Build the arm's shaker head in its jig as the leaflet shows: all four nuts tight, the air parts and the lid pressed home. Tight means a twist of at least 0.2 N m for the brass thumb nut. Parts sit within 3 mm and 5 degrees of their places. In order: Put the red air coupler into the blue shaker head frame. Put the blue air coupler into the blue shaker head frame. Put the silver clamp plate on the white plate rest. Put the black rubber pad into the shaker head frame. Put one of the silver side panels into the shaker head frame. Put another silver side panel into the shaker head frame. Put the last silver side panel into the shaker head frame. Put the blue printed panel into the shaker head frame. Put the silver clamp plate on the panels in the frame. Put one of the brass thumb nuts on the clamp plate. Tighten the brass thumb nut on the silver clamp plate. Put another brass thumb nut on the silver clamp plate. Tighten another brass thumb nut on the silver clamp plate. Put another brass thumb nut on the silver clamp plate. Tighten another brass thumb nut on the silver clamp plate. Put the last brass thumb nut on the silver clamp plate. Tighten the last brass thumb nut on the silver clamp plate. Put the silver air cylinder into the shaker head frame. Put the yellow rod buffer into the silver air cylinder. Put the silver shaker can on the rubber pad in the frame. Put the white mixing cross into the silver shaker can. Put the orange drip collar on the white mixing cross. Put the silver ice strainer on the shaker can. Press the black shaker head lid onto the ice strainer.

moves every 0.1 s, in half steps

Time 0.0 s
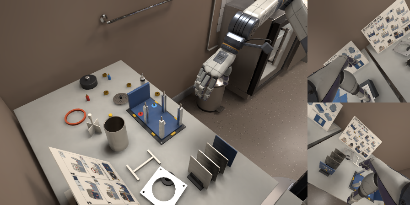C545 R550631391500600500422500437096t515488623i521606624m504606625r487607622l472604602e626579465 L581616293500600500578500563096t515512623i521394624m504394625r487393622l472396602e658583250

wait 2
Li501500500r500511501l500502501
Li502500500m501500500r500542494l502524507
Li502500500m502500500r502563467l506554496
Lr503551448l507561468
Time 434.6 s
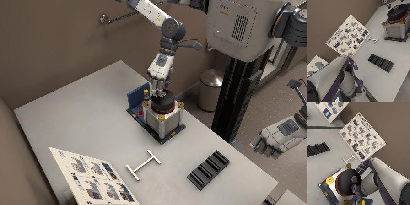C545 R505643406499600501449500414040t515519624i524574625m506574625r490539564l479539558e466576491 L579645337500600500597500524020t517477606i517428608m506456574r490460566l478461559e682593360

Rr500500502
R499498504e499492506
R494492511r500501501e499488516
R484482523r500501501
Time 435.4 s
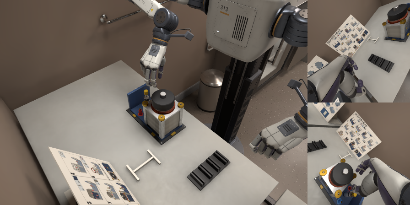C545 R497637417499600501449500414040t515519624i524574625m506574625r490540566l479539559e466574508 L579645337500600500597500524020t517477606i517428608m506456574r490460566l478461559e682592360

R443468581e514504628
R448474574e518512617
R456482562500500500500e520518594
R465488547e518518570
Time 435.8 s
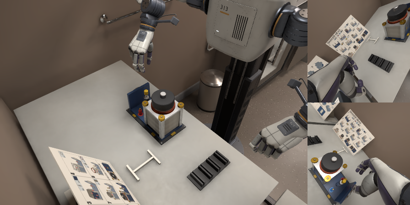C545 R486631432500600500449500414040t515519624i524574625m506574625r490540566l479539559e469576531 L579645337500600500597500524020t517477606i517428608m506456574r490460566l478461559e682592360

R475494531e514512546
R487498517
R495500507
hold
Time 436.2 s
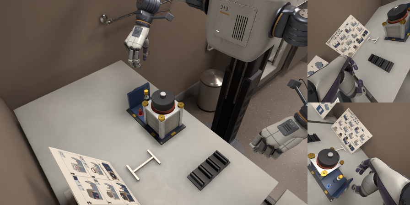C545 R483631436500600500449500414040t515519624i524574625m506574625r490540566l479539559e471578537 L579645337500600500597500524020t517477606i517428608m506456574r490460566l478461559e682592360

hold
hold
hold
hold
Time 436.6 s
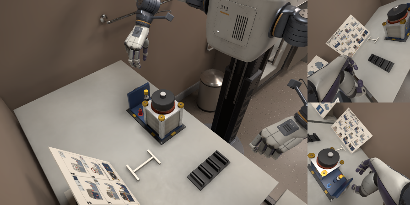C545 R483631436500600500449500414040t515519624i524574625m506574625r490540566l479539559e471578537 L579645337500600500597500524020t517477606i517428608m506456574r490460566l478461559e682592360

hold
hold
hold
hold
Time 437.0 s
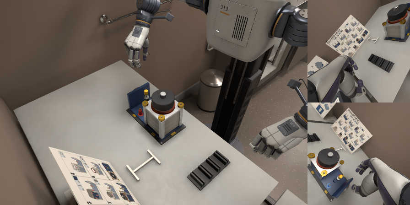C545 R483631436500600500449500414040t515519624i524574625m506574625r490540566l479539559e471578537 L579645337500600500597500524020t517477606i517428608m506456574r490460566l478461559e682592360

done
